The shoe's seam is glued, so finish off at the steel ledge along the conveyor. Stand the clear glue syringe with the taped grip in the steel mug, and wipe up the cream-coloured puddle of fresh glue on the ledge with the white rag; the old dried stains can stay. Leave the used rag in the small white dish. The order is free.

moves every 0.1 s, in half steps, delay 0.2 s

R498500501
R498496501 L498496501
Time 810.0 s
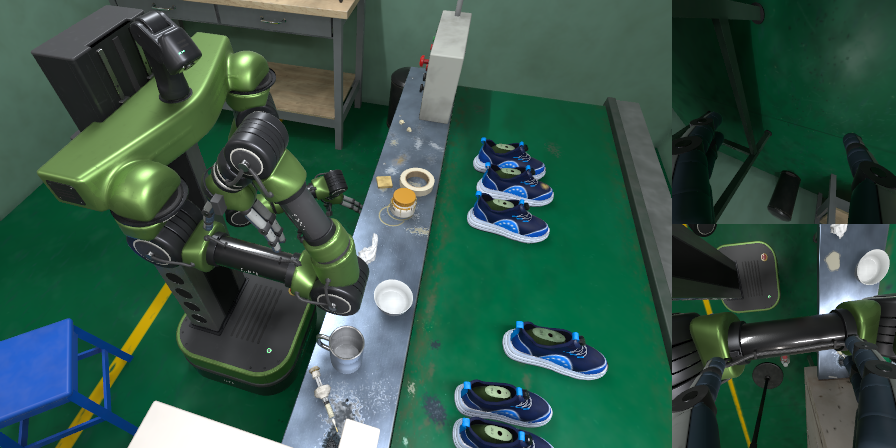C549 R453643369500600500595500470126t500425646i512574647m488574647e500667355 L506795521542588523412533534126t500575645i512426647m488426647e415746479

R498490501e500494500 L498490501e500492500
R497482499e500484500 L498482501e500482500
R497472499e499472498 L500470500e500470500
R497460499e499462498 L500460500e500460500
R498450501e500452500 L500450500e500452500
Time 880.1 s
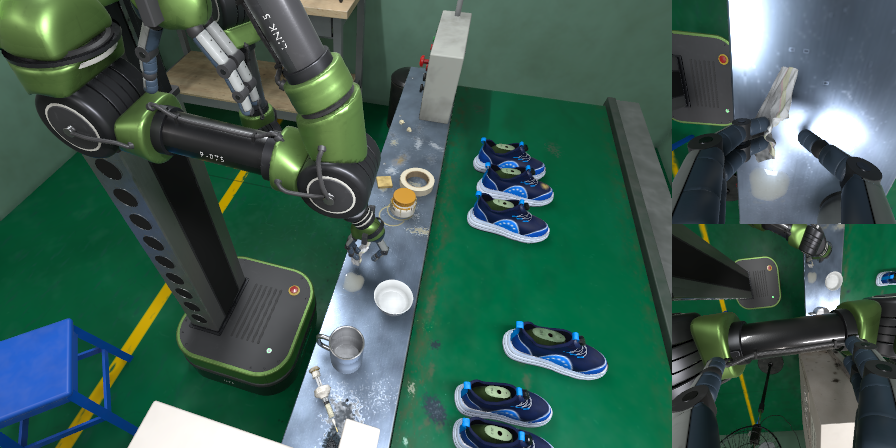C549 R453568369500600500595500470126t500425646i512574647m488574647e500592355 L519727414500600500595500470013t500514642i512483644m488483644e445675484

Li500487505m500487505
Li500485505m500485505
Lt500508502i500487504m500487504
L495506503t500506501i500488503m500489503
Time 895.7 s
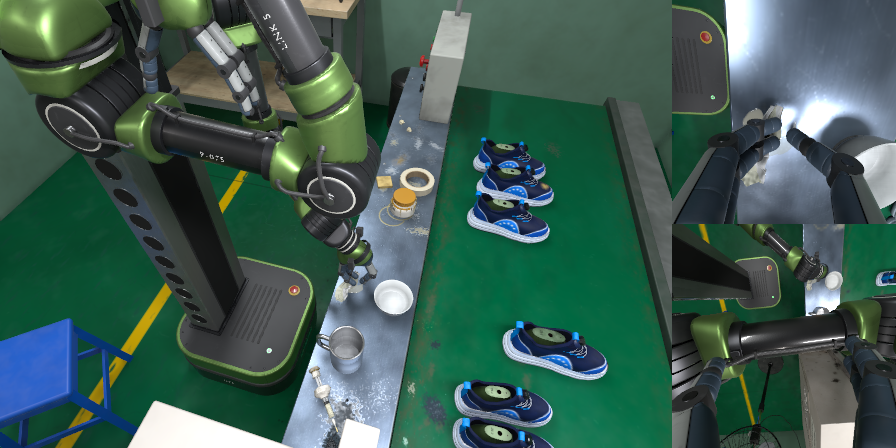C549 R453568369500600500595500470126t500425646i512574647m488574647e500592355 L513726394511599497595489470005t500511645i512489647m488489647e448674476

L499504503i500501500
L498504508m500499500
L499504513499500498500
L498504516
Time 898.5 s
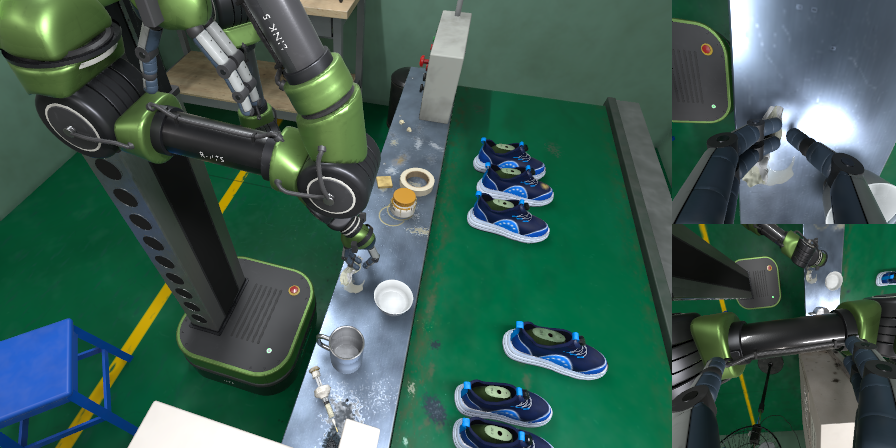C549 R453568369500600500595500470126t500425646i512574647m488574647e500592355 L516726407512599496595488470005t500511645i512489647m488489647e443675486

L503504519
L503504519
L503506519m500498501
L505504518
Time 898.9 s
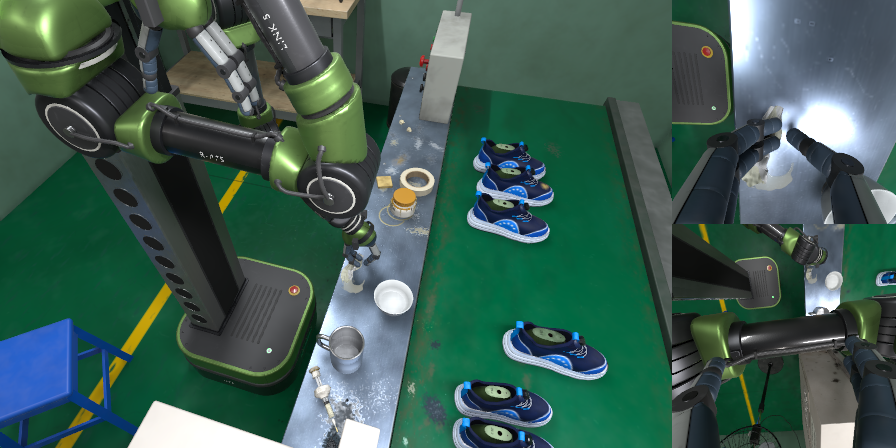C549 R453568369500600500595500470126t500425646i512574647m488574647e500592355 L516726409512599496595488470005t500511645i512489647m488489647e442675487

L505504518i500499501
L505504518
L505504518
L505504518
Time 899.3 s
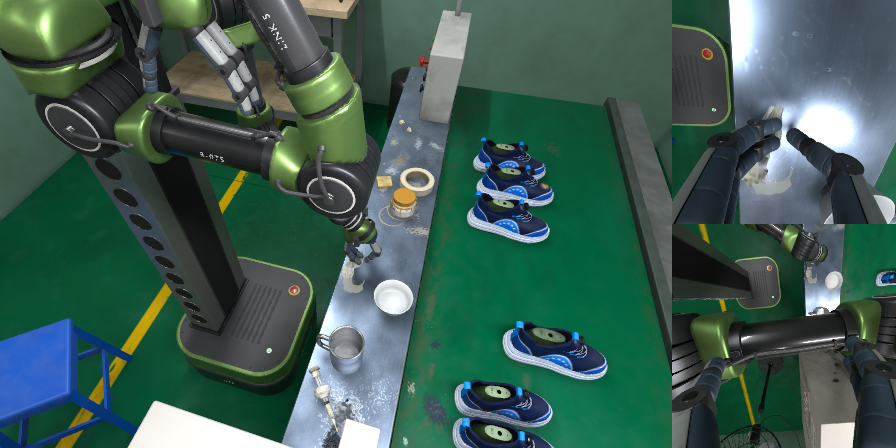C549 R453568369500600500595500470126t500425646i512574647m488574647e500592355 L517726412511599496595488470005t500511645i512490647m488489647e442675488

L505504518m500499501
L505504518
L505504518
L505504518
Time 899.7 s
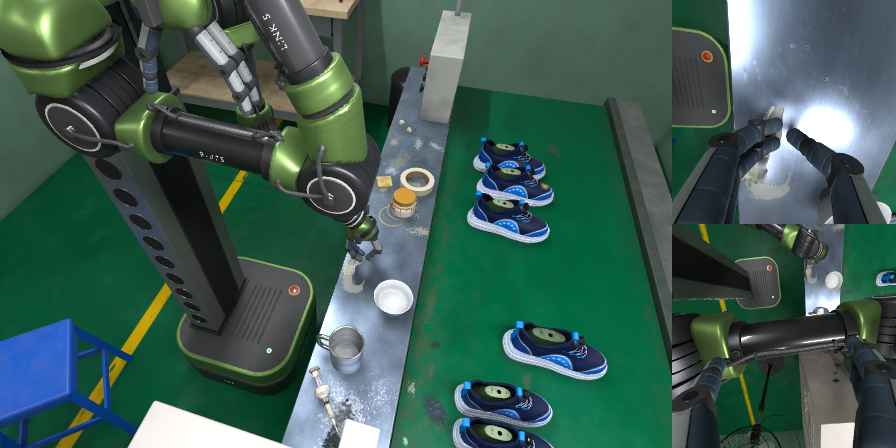C549 R453568369500600500595500470126t500425646i512574647m488574647e500592355 L518726414511599496595488470004t500511645i512490647m488490647e441675489

L507504517
L507504517
L507504517
L508504516
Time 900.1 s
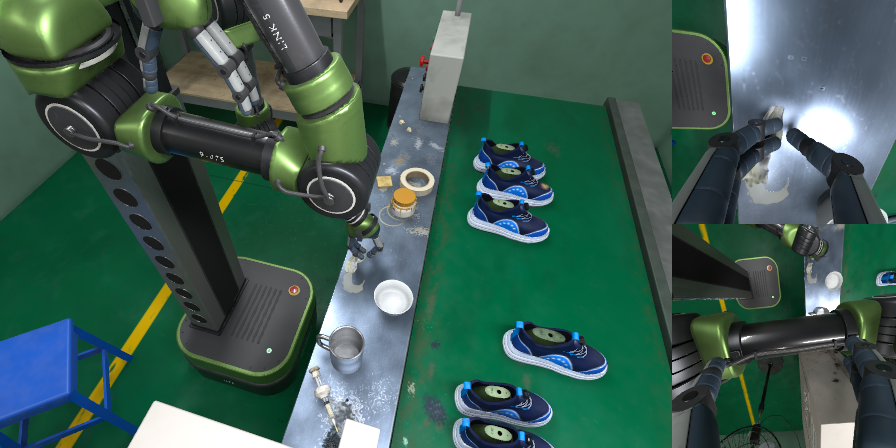C549 R453568369500600500595500470126t500425646i512574647m488574647e500592355 L519726416512599496595488470004t500511645i512490647m488490647e440675489

L507504514
L509504513
L510504515
L510504515
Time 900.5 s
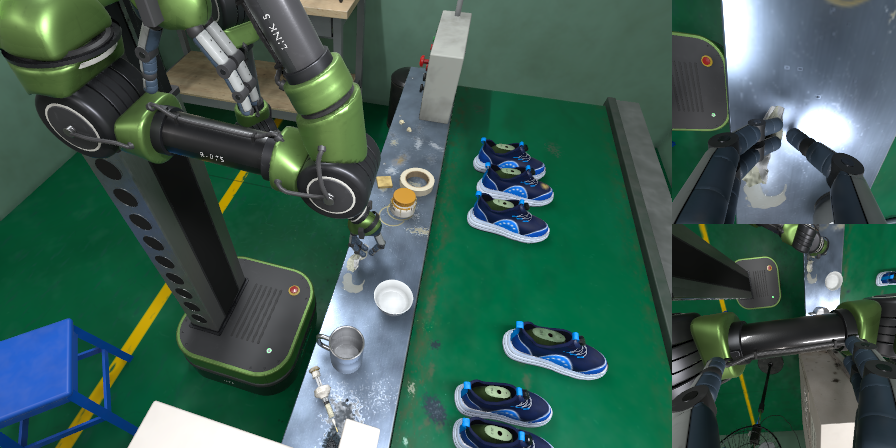C549 R453568369500600500595500470126t500425646i512574647m488574647e500592355 L521726418511599496595488470004t500511645i512490647m488490647e440675490

L510504515
L511504512
L511502512
L512502514
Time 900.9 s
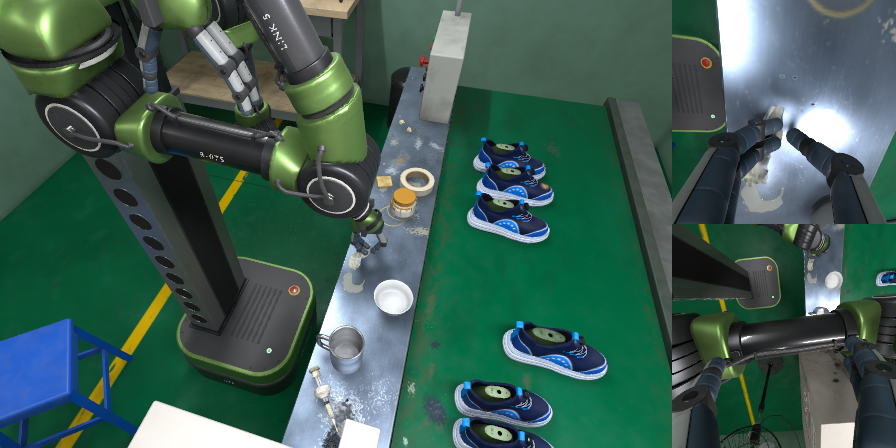C549 R453568369500600500595500470126t500425646i512574647m488574647e500592355 L522726420511599496595488470004t500511645i512490647m488490647e440675490

L509504510m500498501
L506504508
hold
hold
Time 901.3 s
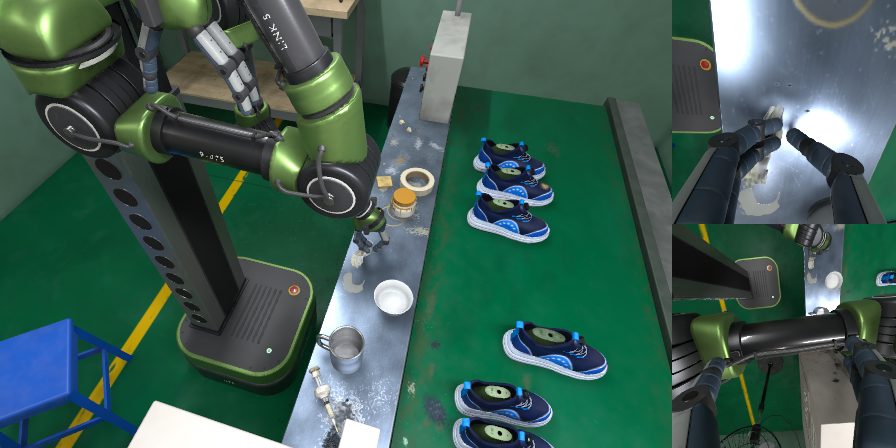C549 R454568369500600500595500470126t500425646i512574647m488574647e500592355 L524726421511599496595488470004t500511645i512490647m488490647e440675490

hold
L498504501500498500500
L494504499500494500500
L489504495500492500500
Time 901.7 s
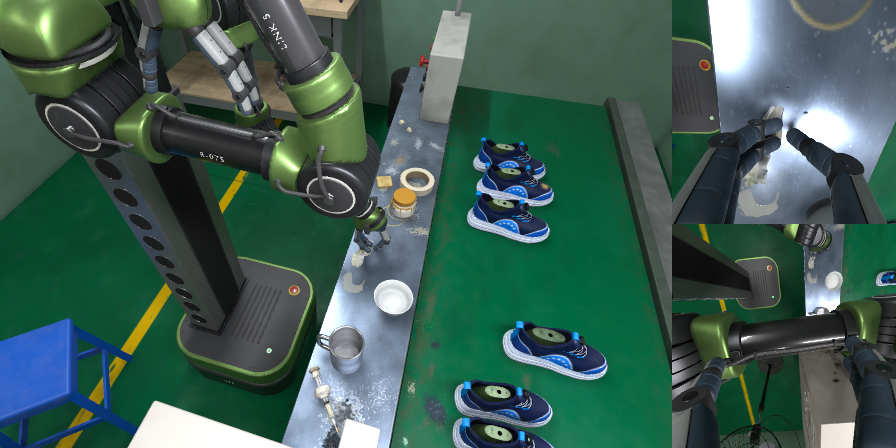C549 R453568369500600500595500470126t500425646i512574647m488574647e500592355 L524726421512599496595488470004t500511645i512490647m488490647e440675490

L487506492500490500500
L485506488500490500500
L485506488502490499500
L483506490500490500500
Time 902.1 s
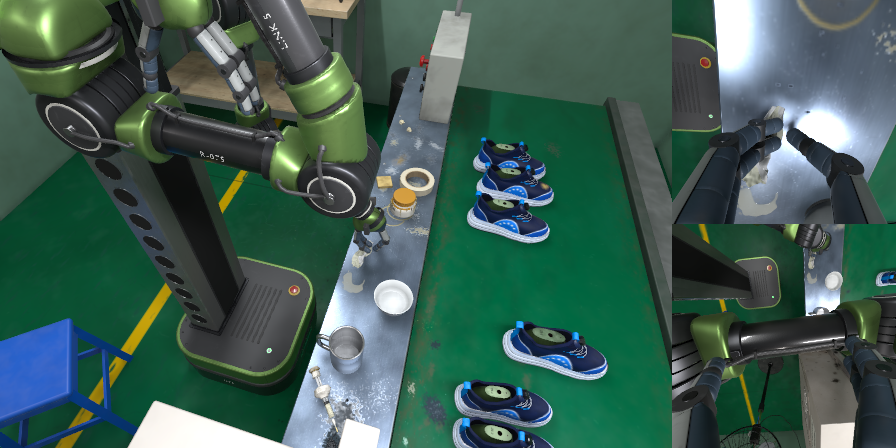C549 R454568369500600500595500470126t500425646i512574647m488574647e500592355 L523726421512599497596488474003t500511645i512491646m488491646e440675489

L483506490500490500500m500496501
L483506490500490500500i500496502
L485506488500490500500m500495502
L484506487500490500500i500495502
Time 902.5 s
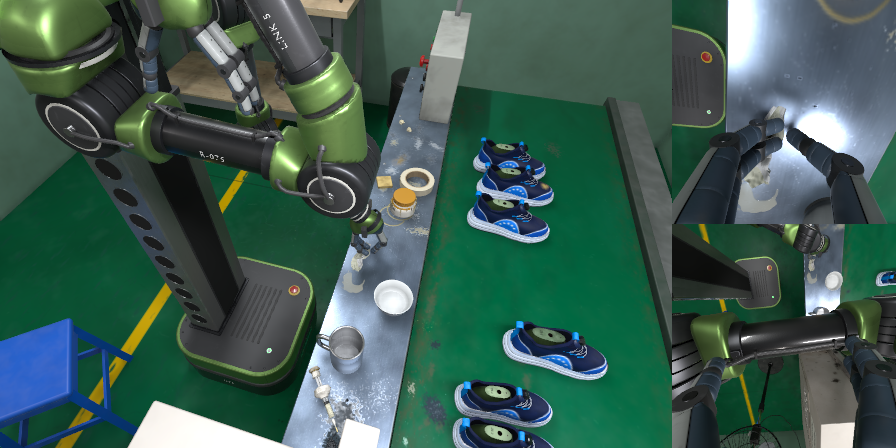C549 R453568369500600500595500470126t500425646i512574647m488574647e500592355 L521726419512599497597487479002t500511645i512492646m488492646e441675489

L484506487500490500500i500494502
L484506487500490500500m500494502
L485506488500490500500i500493503m500494503
L485506488500490500500
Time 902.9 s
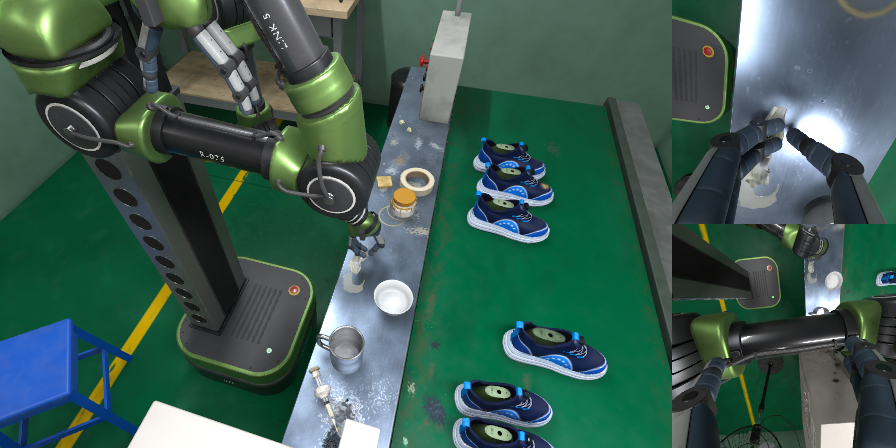C549 R453568369500600500595500470126t500425646i512574647m488574647e500592355 L520726417513599498598487484002t500511645i512492646m488492646e442675488

L485506488500490500500i500493503m500494503
L484508487500490500500m500493503
L485508488500490500500i500493503
L485506486500490500500
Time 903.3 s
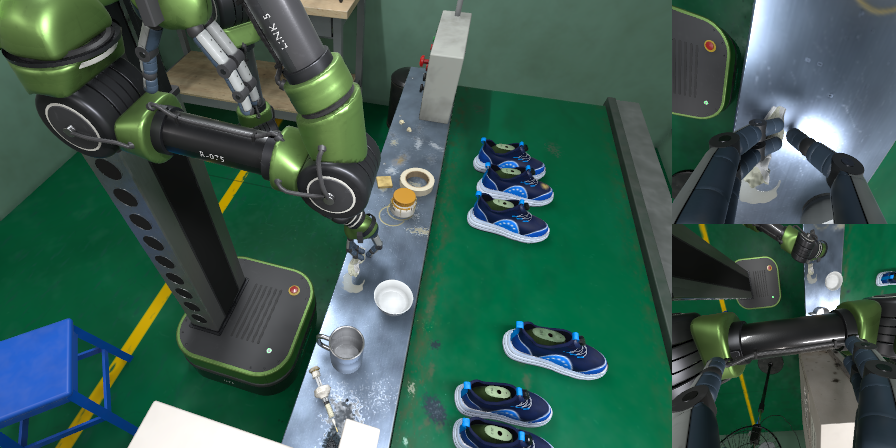C549 R453568369500600500595500470126t500425646i512574647m488574647e500592355 L518726415513599499599487490003t500511645i512491646m488491646e442675487

L485506486501490502500i500492503
L487506487501492502500m500492503
L487508487
L485508486
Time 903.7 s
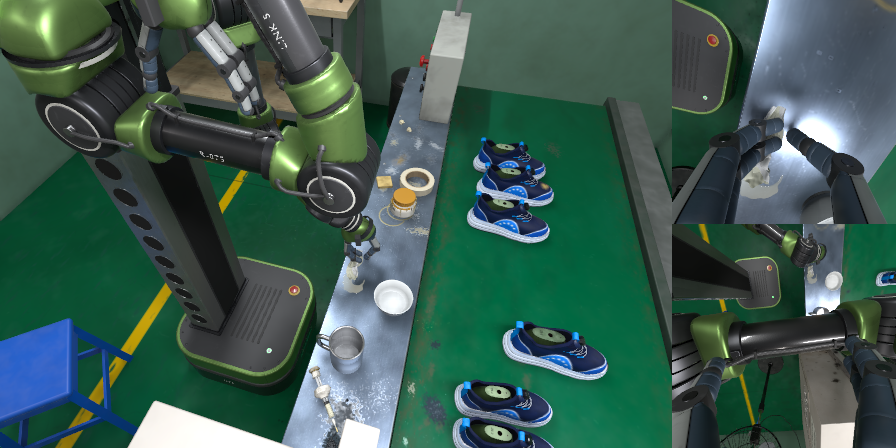C549 R453568369500600500595500470126t500425646i512574647m488574647e500592355 L516726413513599499599487495003t500511645i512491646m488491646e443675485

L485506486
L485506486
L488506486
L488506486i500492502
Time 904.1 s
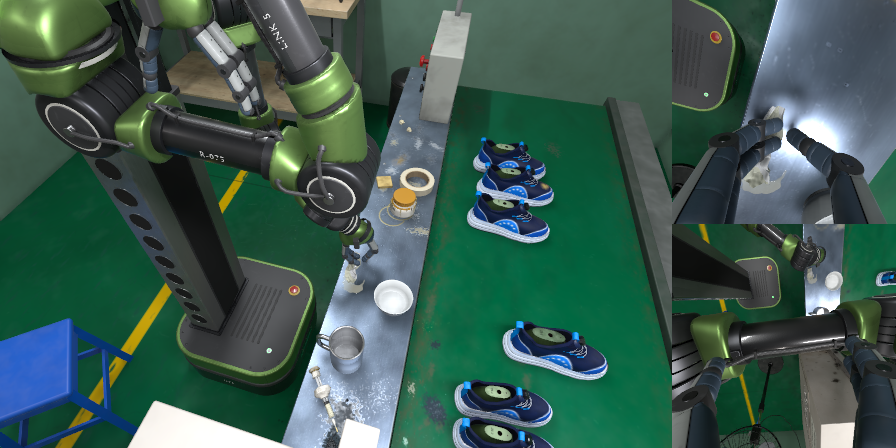C549 R453568369500600500595500470126t500425646i512574647m488574647e500592355 L515726410513599500599487496004t500511645i512490647m488491647e444675484

L488506486
L488506486i500493502m500493502
L488506486
L487506485i500495502
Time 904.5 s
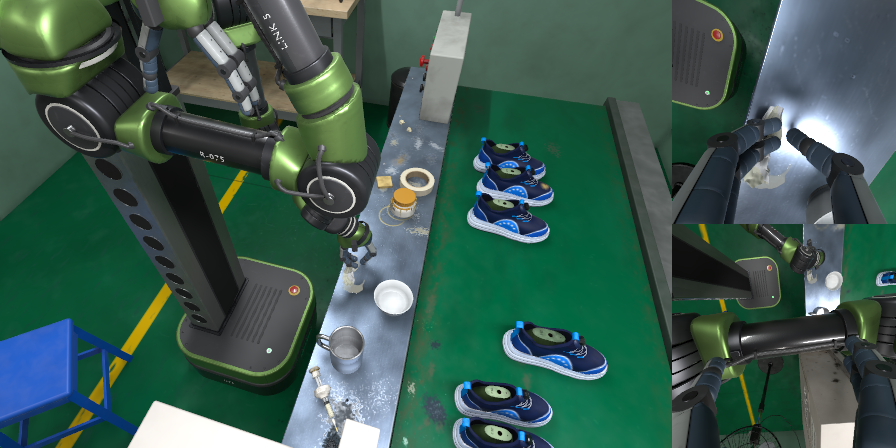C549 R454568369500600500595500470126t500425646i512574647m488574647e500592355 L513726408513599500599487496005t500511645i512488647m488490647e445675483

L489506483
L489506483i500496502
L490506485
L490506485i500497502m500495502
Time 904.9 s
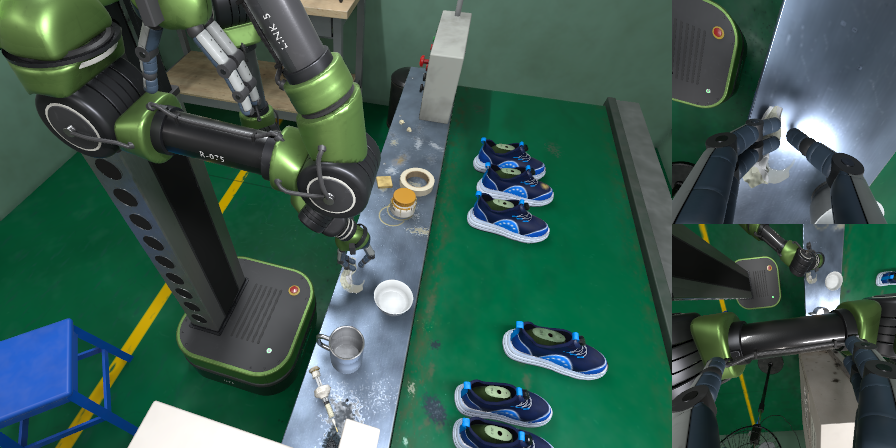C549 R453568369500600500595500470126t500425646i512574647m488574647e500592355 L512726406513599500599487496006t500511645i512488647m488489647e445675482

L490506485
L490506485i500497502m500496502
L490506485
L490506485
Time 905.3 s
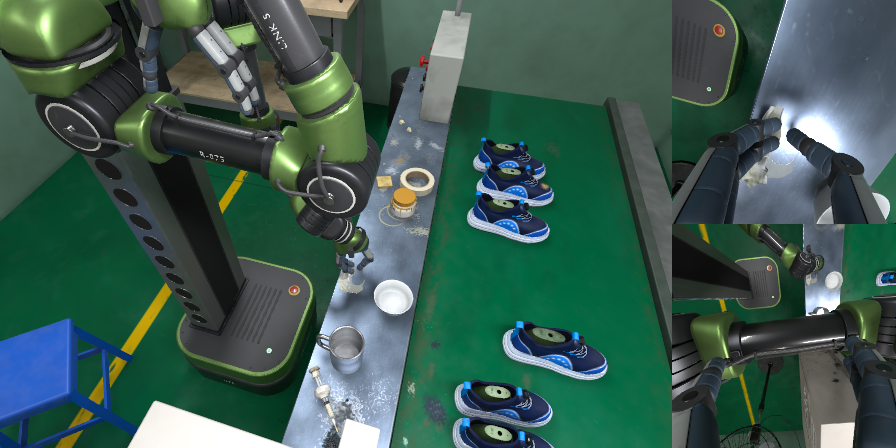C549 R453568369500600500595500470126t500425646i512574647m488574647e500592355 L511726403513599500599487496005t500511645i512489647m488489647e446675480

L492506484m500496502
L492506484i500496502
L492506484m500496502
L492504484
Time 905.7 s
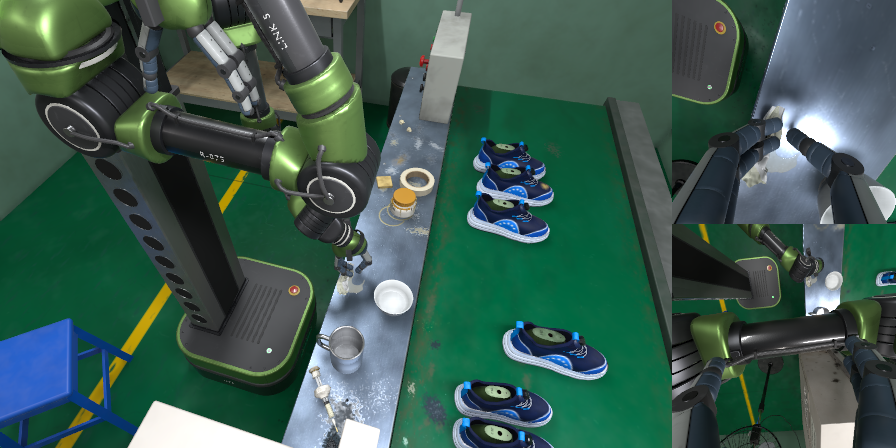C549 R453568369500600500595500470126t500425646i512574647m488574647e500592355 L510726401513599500599487496004t500511645i512490647m488489647e447675479

L492506484m500496502
L492506484
L492506484i500496501
L492504484m500496502
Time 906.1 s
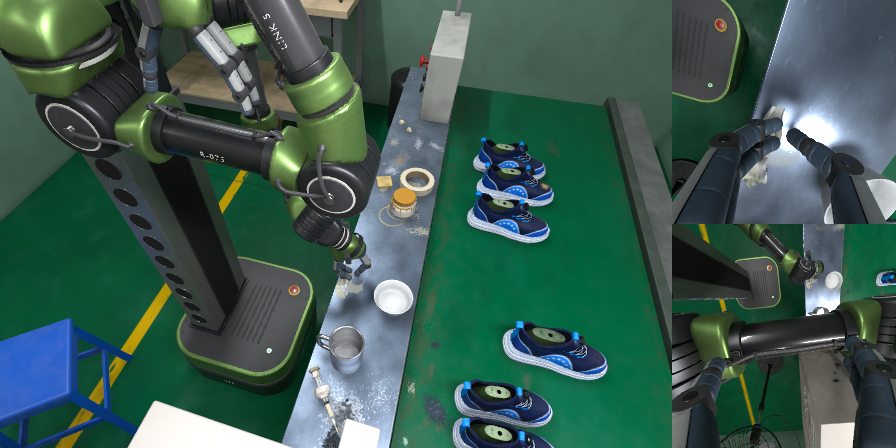C549 R454568369500600500595500470126t500425646i512574647m488574647e500592355 L509726398513599500599487496004t500511645i512490647m488489647e447674477

L492504484m500496502
L492506484m500496502
L492506484
L492506484
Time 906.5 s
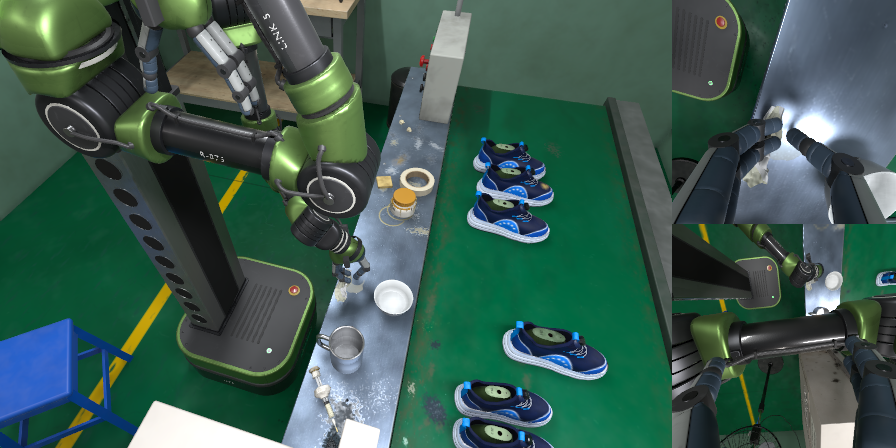C549 R454568369500600500595500470126t500425646i512574647m488574647e500592355 L508726396513599500599487496004t500511645i512489647m488490647e448674475

L493504483
L493504483
L495506482i500497501
L494506485
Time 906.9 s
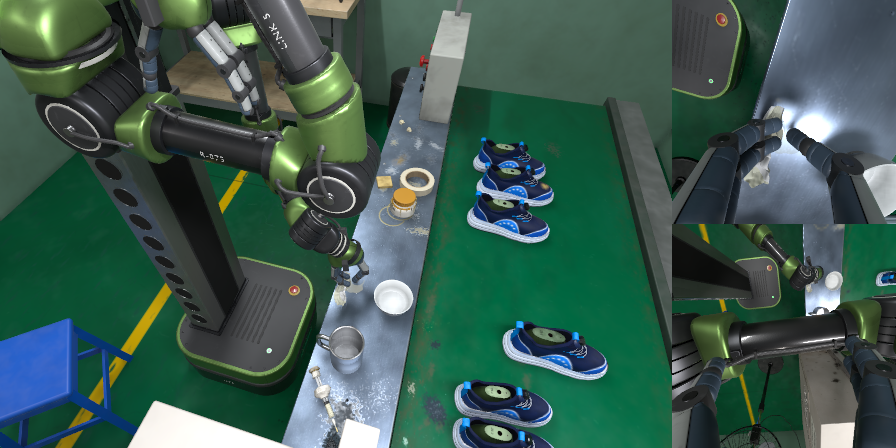C549 R453568369500600500595500470126t500425646i512574647m488574647e500592355 L507726393513599500599487496004t500511645i512490647m488491647e448674473

L494504485
L494504485
L495504482
L495504482
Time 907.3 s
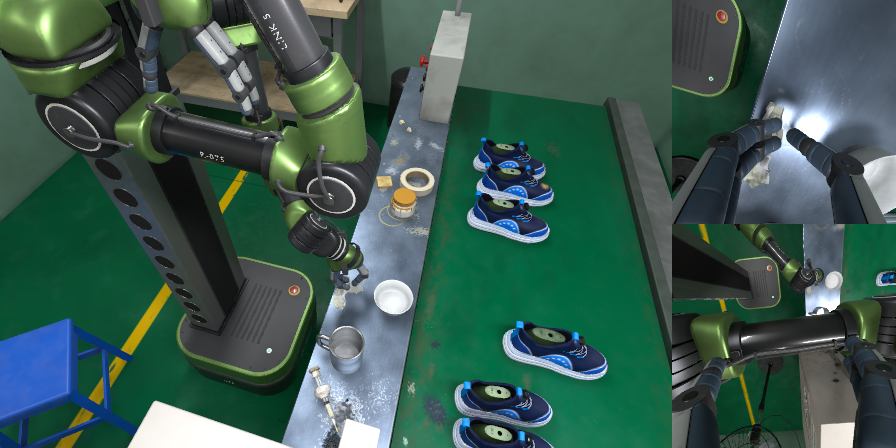C549 R453568369500600500595500470126t500425646i512574647m488574647e500592355 L507726391513599500599487496004t500511645i512489647m488491647e449673471

L496506483i500498501
L495506486m500495501
hold
hold
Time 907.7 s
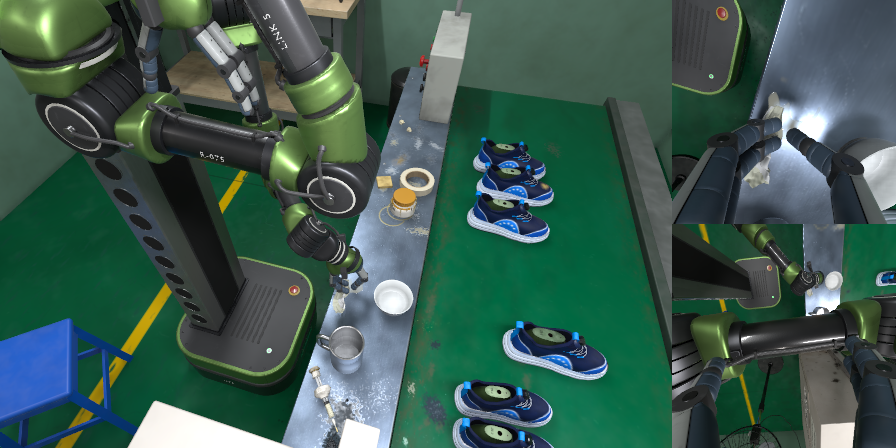C549 R453568369500600500595500470126t500425646i512574647m488574647e500592355 L506726388513599500599487496004t500511645i512490647m488491647e450673469

L499504498m500495502
Lm500495502
hold
L498504501m500495502
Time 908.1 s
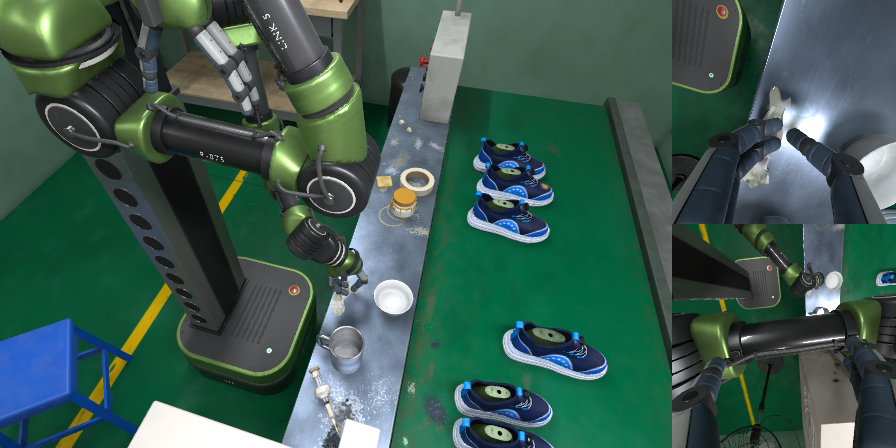C549 R453568369500600500595500470126t500425646i512574647m488574647e500592355 L506726387513599500599487496004t500511645i512490646m488490646e450673468

L498504504
L497504507
L497502509
L497502514
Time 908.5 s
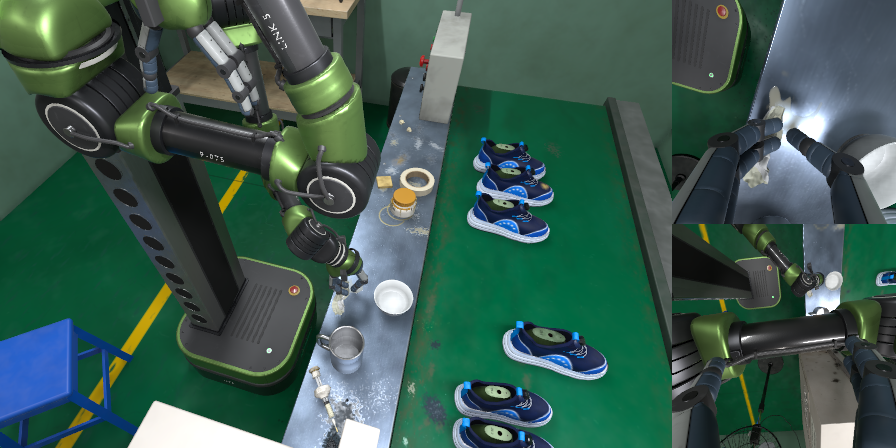C549 R453568369500600500595500470126t500425646i512574647m488574647e500592355 L506726387513599500599487496004t500511645i512490646m488490646e450673468

L498504516i500497502
L498504516i500498502m500496502
L498504516
L497504517500500500500i500498501
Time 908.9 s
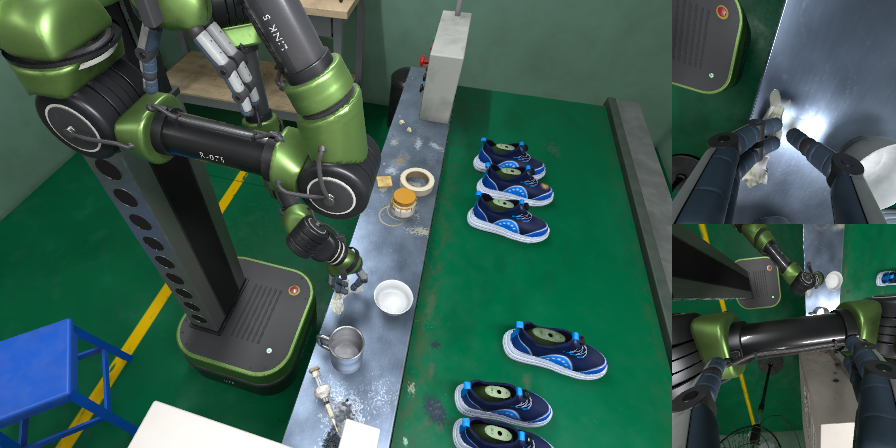C549 R453568369500600500595500470126t500425646i512574647m488574647e500592355 L506726388513599500599487496005t500511645i512489647m488489647e449673470

L498506518
L498504518m500498502
L500504517
L500504517m500498501
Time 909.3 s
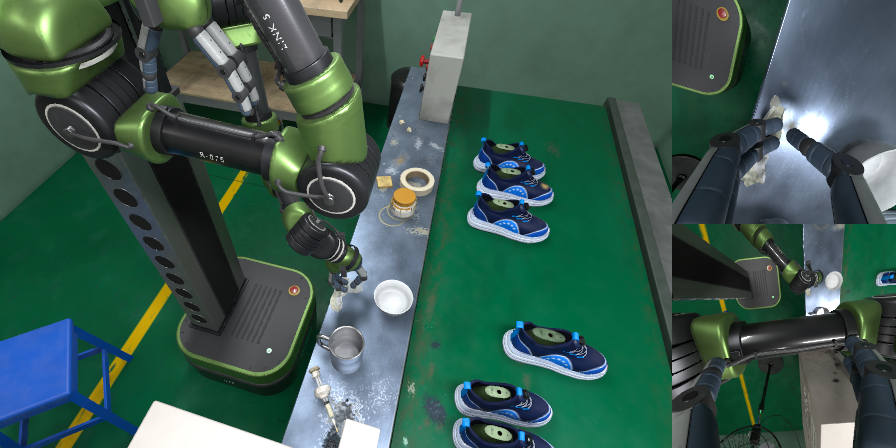C549 R453568369500600500595500470126t500425646i512574647m488574647e500592355 L506726390513599499599487496004t500511645i512490647m488489647e449674472

L498504516
L498504516i500498500
L498504516
L500504517i500498500
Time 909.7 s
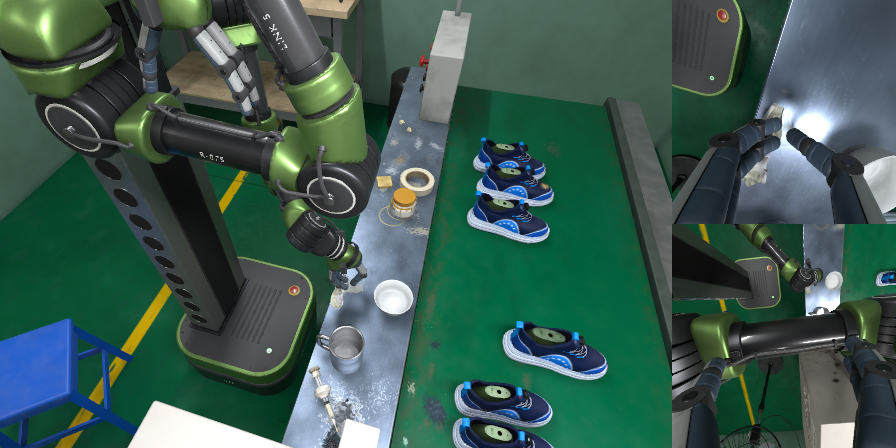C549 R453568369500600500595500470126t500425646i512574647m488574647e500592355 L506726392513599499599487496004t500511645i512490647m488489647e448674473

L500504517
L500504517
L498502516
L500504514i500500501
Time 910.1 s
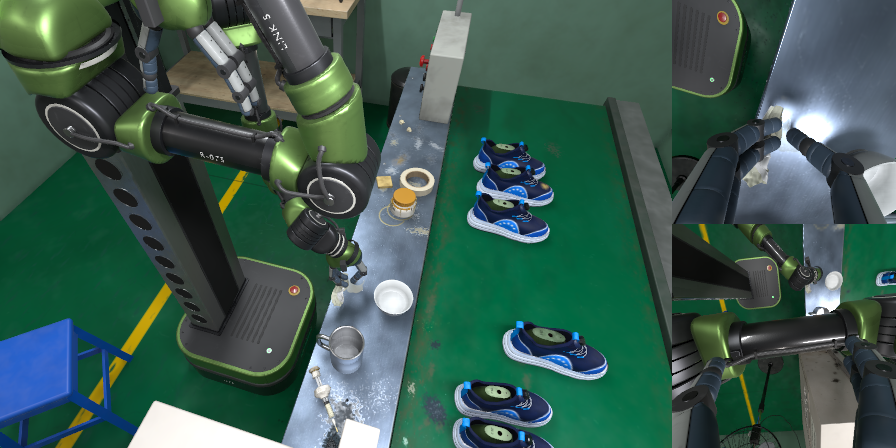C549 R453568369500600500595500470126t500425646i512574647m488574647e500592355 L506726394513599499599487496005t500511645i512489647m488490647e448674475

L500504514m500498500
L501504516
L501504516
L501502516i500499500
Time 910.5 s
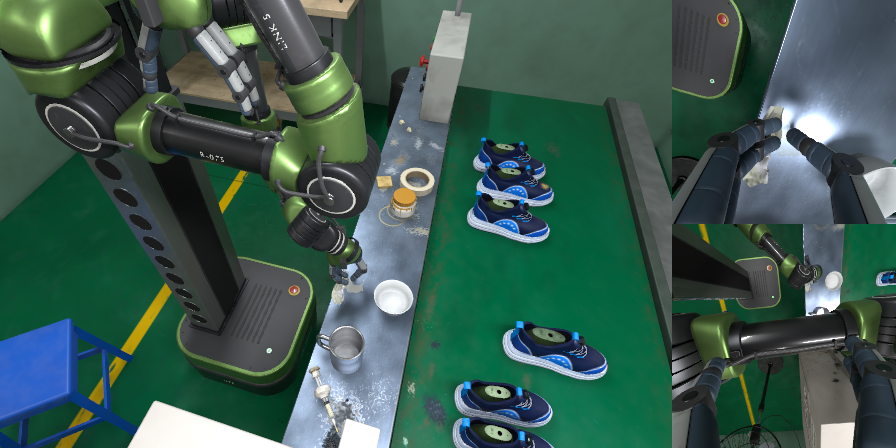C549 R453568369500600500595500470126t500425646i512574647m488574647e500592355 L506726396513599499599487496004t500511645i512490647m488490647e447674476

L501502516
L501504516
L501504516i500498501
L501502516
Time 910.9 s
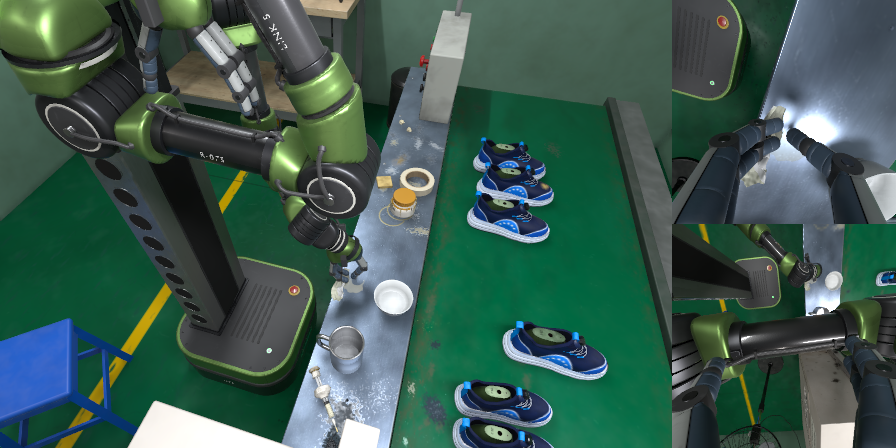C549 R454568369500600500595500470126t500425646i512574647m488574647e500592355 L507726398513599499599487496004t500511645i512491646m488489646e447675478

L501502516m500499501
L503504515
L503504515i500498501
L505504514m500499501
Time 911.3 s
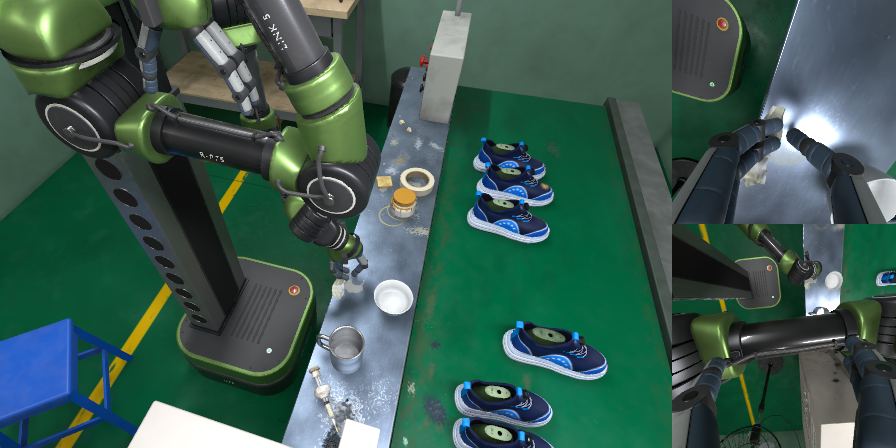C549 R453568369500600500595500470126t500425646i512574647m488574647e500592355 L507726399513599499599487496004t500511645i512490646m488490646e446675479

L505502514
L506502513
L508504512
L508502509i500498501m500498501
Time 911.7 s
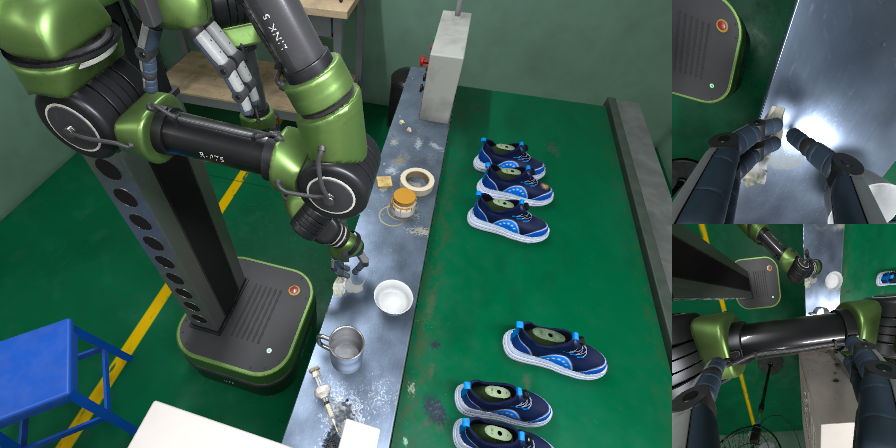C549 R453568369500600500595500470126t500425646i512574647m488574647e500592355 L508726401513599499599487496004t500511645i512490646m488490647e446675480

L510502508i500498501
L509502506
L511502505m500499501
L511502502
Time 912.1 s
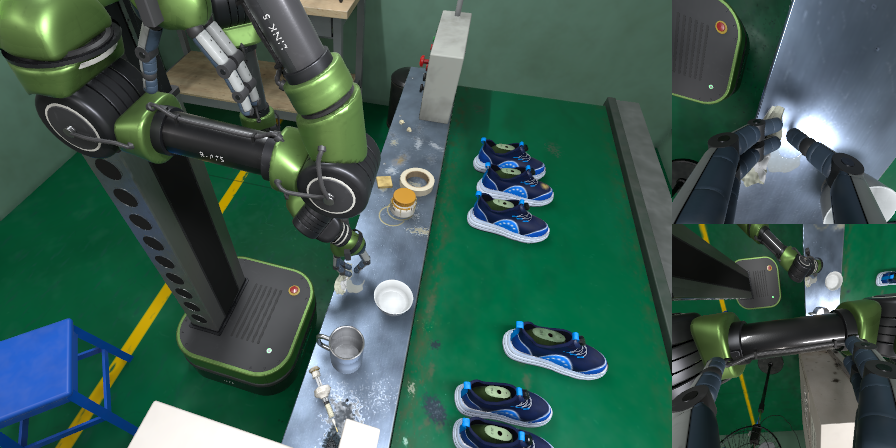C549 R453568369500600500595500470126t500425646i512574647m488574647e500592355 L509726402513599499599487496005t500511645i512489647m488489647e446675480

L511502502
L512502499
L512502499
L511502498
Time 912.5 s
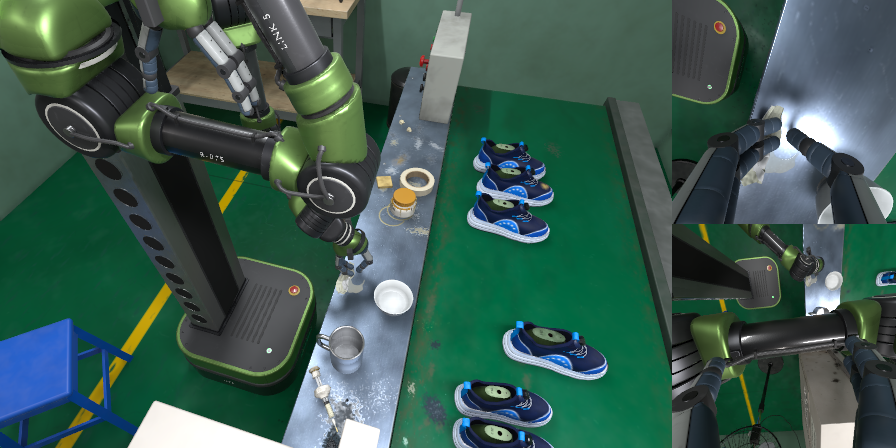C549 R453568369500600500595500470126t500425646i512574647m488574647e500592355 L511726402513599499599487496005t500511645i512489647m488489647e446675479

L511502498i500500499m500501500
L511502498
L511500498i500501500
L511500498
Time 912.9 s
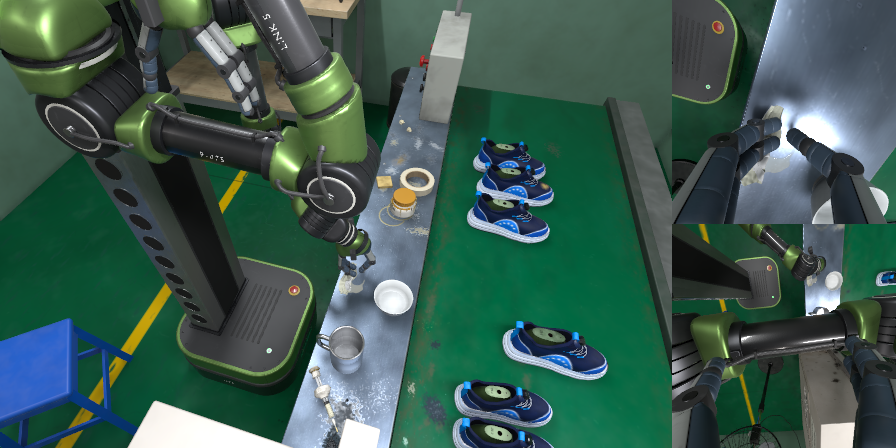C549 R454568369500600500595500470126t500425646i512574647m488574647e500592355 L513726402512599500599488496005t500511645i512489647m488490647e447675478

L511500498
L511502498
L511502498
L511502498
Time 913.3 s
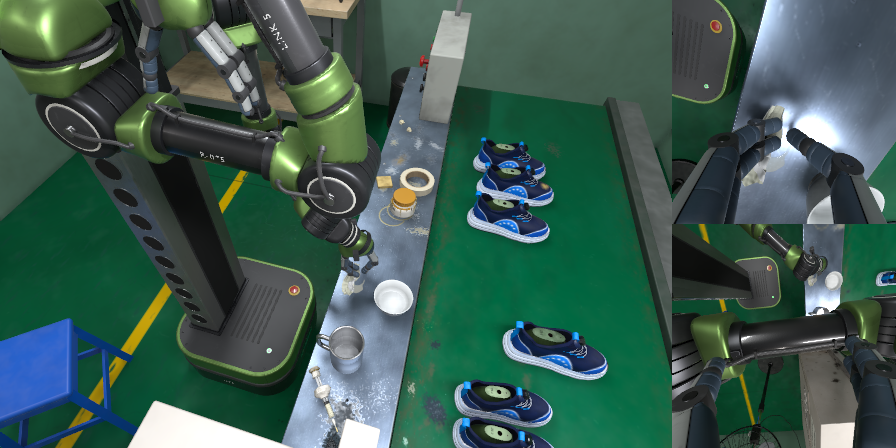C549 R454568369500600500595500470126t500425646i512574647m488574647e500592355 L515726401513599500599487496004t500511645i512490647m488490647e448674477

L511500498
L511500498m500499500
L511502498
L511502498m500499499
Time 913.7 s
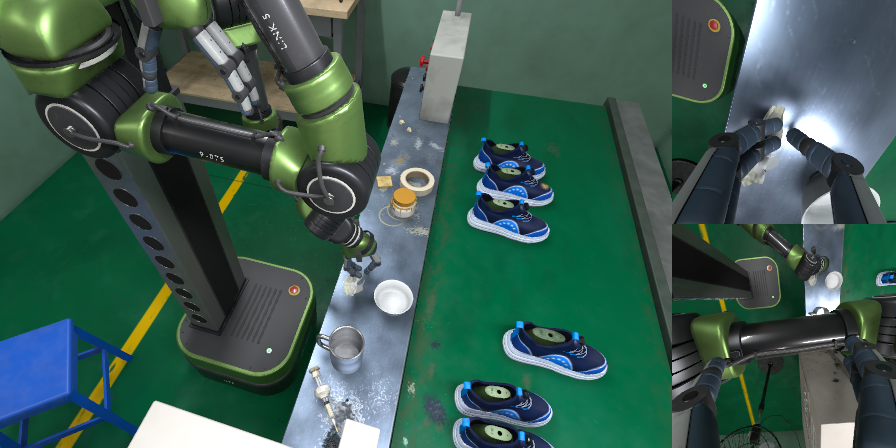C549 R453568369500600500595500470126t500425646i512574647m488574647e500592355 L516726401512599500599488496004t500511645i512490647m488490647e449674476

L511500498
L511500498
L511500498
L511502498m500500501
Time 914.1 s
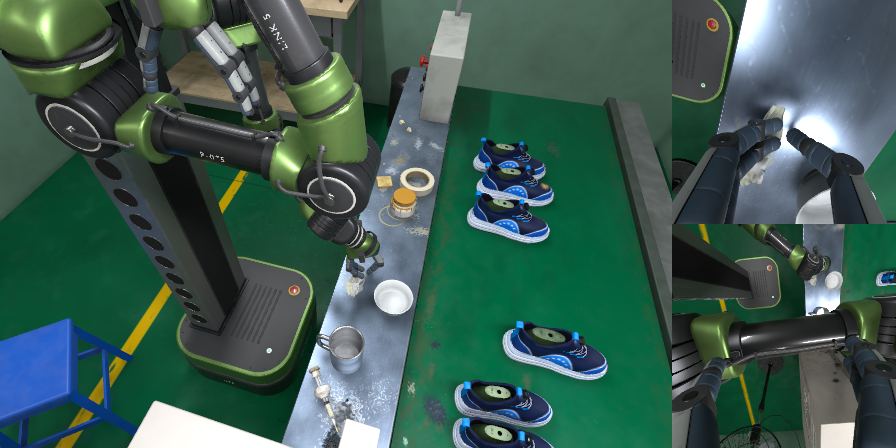C549 R453568369500600500595500470126t500425646i512574647m488574647e500592355 L518726400512599500599488496004t500511645i512490647m488490646e450674475

L509502499
hold
Lm500501500
hold
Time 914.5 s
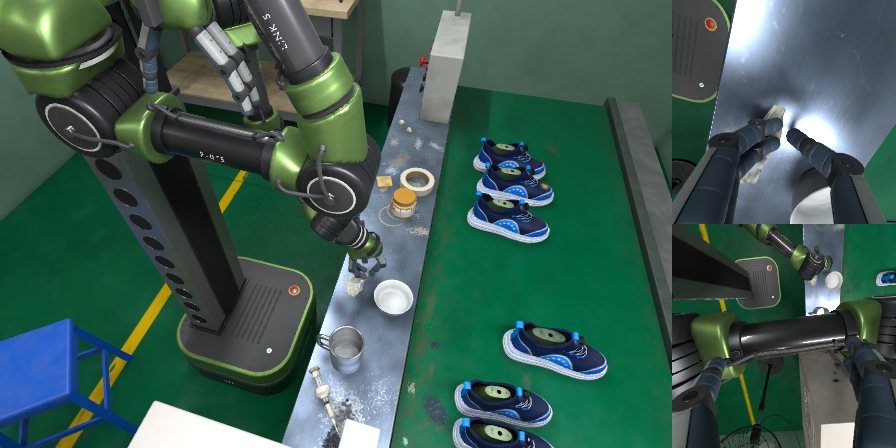C549 R453568369500600500595500470126t500425646i512574647m488574647e500592355 L520726400513599500599487496004t500511645i512490647m488490646e450674474

hold
hold
L499500498
L497500495
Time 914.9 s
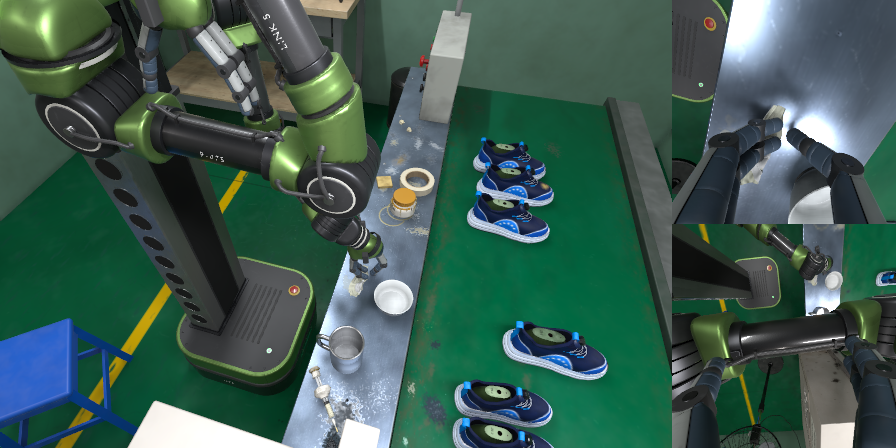C549 R453568369500600500595500470126t500425646i512574647m488574647e500592355 L520726399513599500599487496004t500511645i512490647m488490646e450674474

L497502492i500499500
L496502491i500499500m500499501
L493500490
L493500490
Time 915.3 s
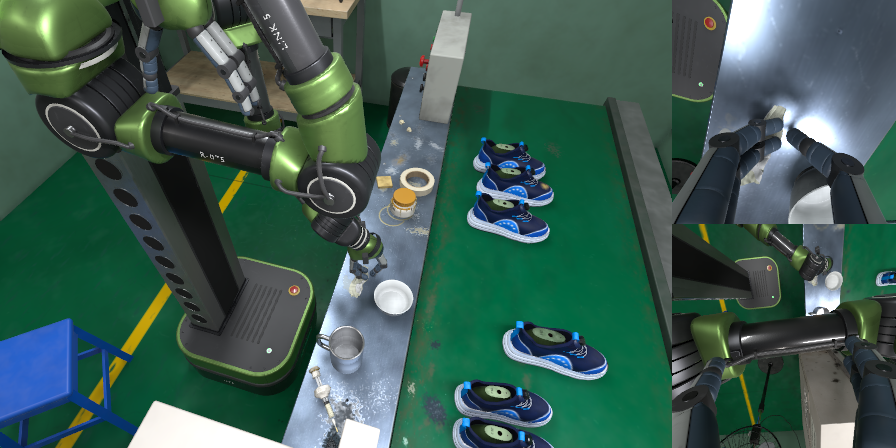C549 R454568369500600500595500470126t500425646i512574647m488574647e500592355 L520726399513599500599487496003t500511645i512491646m488491646e451674473

L493502490
L495502489
L495502489i500498501m500497501
L495502489
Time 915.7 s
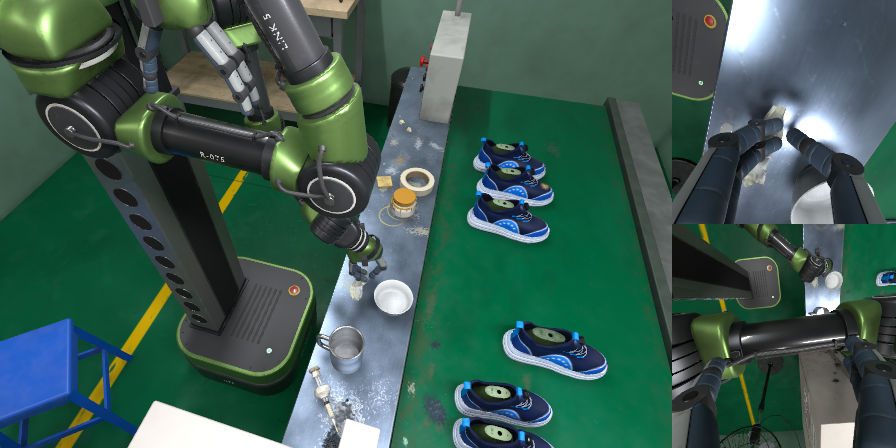C549 R453568369500600500595500470126t500425646i512574647m488574647e500592355 L519726397513599500599487496003t500511645i512491646m488492646e451674472

L493500490498500501500m500496501
L492500488
L492502488
L493502490m500497501
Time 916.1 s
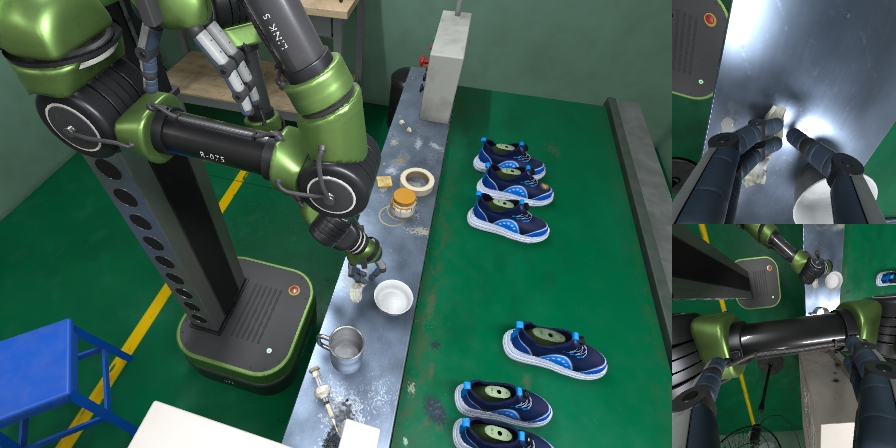C549 R454568369500600500595500470126t500425646i512574647m488574647e500592355 L519726395513599499599487496003t500511645i512491646m488491646e451673471

L493502490m500497501
L493502490
L493502490i500497501
L492502491
